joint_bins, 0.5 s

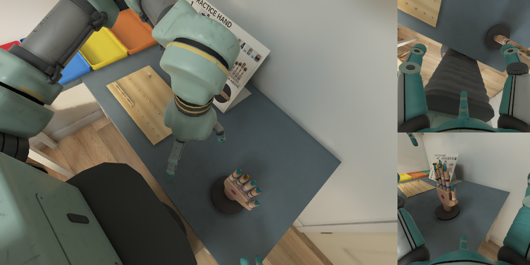R joints -47 69 2 133 44 25 108, 351 -255 174, 76 64 0, 56 -66 -50, 142, tips 0 -109 127, 96 55 129, -95 55 129. L joints 106 26 -81 127 -107 115 31, 333 74 295, 0 1 -100, 83 -56 -1, 142, tips 0 82 147, 71 -41 147, -71 -41 147. Torso joints 360. Base. Camera 199 -54 690, 38 29 -88, 75 -65 11

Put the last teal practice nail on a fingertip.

done
